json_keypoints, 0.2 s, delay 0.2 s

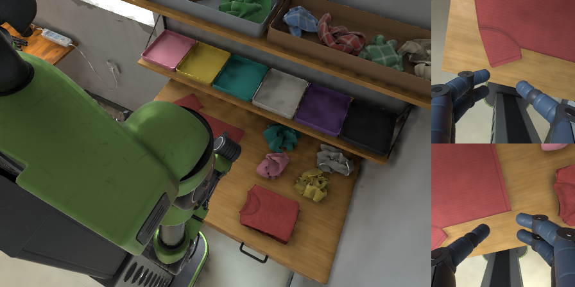R 375 -152 1019, 18 0 -98, -17 -99 -3, 33, tips 0 -26 146, 12 24 146, -12 24 146. L 280 188 1020, 18 0 -98, 17 -99 3, 33, tips 0 25 145, 12 -25 147, -12 -25 147. Base. Camera -81 -384 2017, 45 22 -86, 46 -89 1
{"right": {"points": [353.7, -152.2, 1137.3, 379.3, -126.0, 1020.0, 370.6, -178.1, 1018.4], "thumb": [0.0, -25.6, 145.5], "index": [11.5, 24.3, 146.2], "middle": [-11.5, 24.3, 146.2]}, "left": {"points": [258.7, 188.5, 1137.7, 284.4, 161.9, 1020.5, 275.5, 214.0, 1018.7], "thumb": [0.0, 25.2, 145.2], "index": [11.5, -24.8, 146.7], "middle": [-11.5, -24.8, 146.7]}, "base": [0.0, 0.0, 0.000]}

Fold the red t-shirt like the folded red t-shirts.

{"right": {"points": [355.0, -147.7, 1092.8, 375.6, -121.2, 974.6, 368.2, -173.9, 973.5], "thumb": [0.0, -25.5, 145.5], "index": [11.5, 24.5, 146.2], "middle": [-11.5, 24.5, 146.2]}, "left": {"points": [261.1, 188.8, 1093.1, 283.0, 162.5, 975.1, 274.6, 214.9, 973.8], "thumb": [0.0, 25.5, 145.3], "index": [11.5, -24.7, 146.2], "middle": [-11.5, -24.7, 146.2]}, "base": [0.1, -0.1, 0.000]}
